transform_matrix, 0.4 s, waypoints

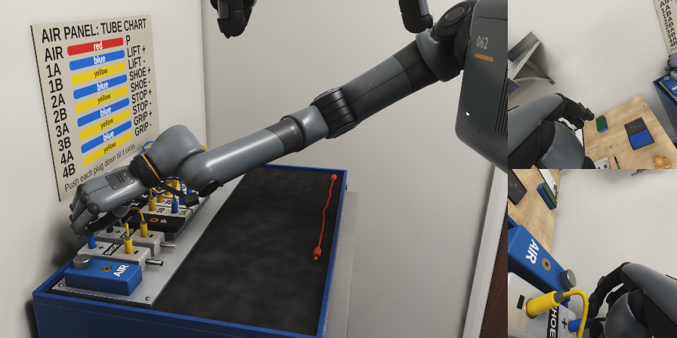R 763 -65 62, 58 -7 -81, 56 76 33, 0, tips 13 34 107, 24 51 108, 6 44 66, -13 42 59. L 417 332 442, 1 0 -100, -100 0 -1, 96, tips 17 13 122, 29 -106 123, 6 -107 125, -18 -107 121. Base. Camera 460 652 453, 1 -94 -35, -100 -1 0
right matrix: -0.594 0.558 0.579 0.763 0.644 0.762 -0.074 -0.065 -0.482 0.329 -0.812 0.062; gripper: 0.000; thumb: 0.013 0.034 0.107; index: 0.024 0.051 0.108; middle: 0.006 0.044 0.066; ring: -0.013 0.042 0.059
left matrix: 0.000 -1.000 0.006 0.417 -1.000 0.000 -0.002 0.332 0.002 -0.006 -1.000 0.442; gripper: 0.096; thumb: 0.017 0.013 0.122; index: 0.029 -0.106 0.123; middle: 0.006 -0.107 0.125; ring: -0.018 -0.107 0.121
base: 0.000 0.000 0.000

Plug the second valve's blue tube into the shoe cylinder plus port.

right matrix: -0.596 0.567 0.568 0.766 0.644 0.761 -0.083 -0.069 -0.479 0.316 -0.819 0.052; thumb: 0.018 0.043 0.103; index: 0.023 0.043 0.104; middle: 0.006 0.045 0.065; ring: -0.013 0.042 0.058
left matrix: 0.000 -1.000 0.002 0.421 -1.000 0.000 -0.002 0.332 0.002 -0.002 -1.000 0.441
